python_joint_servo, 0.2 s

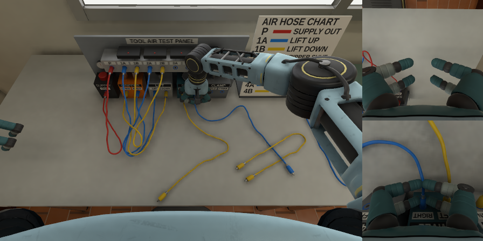R joints 79 10 -105 58 88 -68 -40, 553 -54 30, 3 0 -100, 0 100 0, 0, tips 19 -7 107, 19 7 107, -19 12 108, -19 -11 107. L joints 67 113 -73 127 94 -81 -75, 301 450 191, 0 0 -100, 0 100 0, 28, tips 19 22 109, 19 -22 109, -19 -22 109, -19 22 109. Torso joints 750. Base. Head 0 60. Camera 122 2 613, 50 0 -86, 0 -100 0
right.servo_j([1.377, 0.168, -1.840, 1.012, 1.536, -1.191, -0.692])
right.gripper.move(0.000)
right.move_thumb(0.019, -0.007, 0.107)
right.move_index(0.019, 0.007, 0.107)
right.move_middle(-0.019, 0.012, 0.108)
right.move_ring(-0.019, -0.011, 0.107)
left.servo_j([1.163, 1.971, -1.273, 2.213, 1.648, -1.408, -1.312])
left.gripper.move(0.028)
left.move_thumb(0.019, 0.022, 0.109)
left.move_index(0.019, -0.022, 0.109)
left.move_middle(-0.019, -0.022, 0.109)
left.move_ring(-0.019, 0.022, 0.109)
torso.move(0.750)
base.move(0.000, 0.000, 0.000)
head.move(-0.002, 1.040)

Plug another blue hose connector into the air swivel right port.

right.servo_j([1.374, 0.159, -1.836, 0.990, 1.540, -1.193, -0.706])
right.move_thumb(0.019, 0.001, 0.101)
right.move_index(0.019, -0.005, 0.098)
right.move_middle(-0.019, -0.001, 0.098)
right.move_ring(-0.019, 0.002, 0.098)
left.servo_j([1.164, 1.974, -1.273, 2.215, 1.648, -1.407, -1.312])
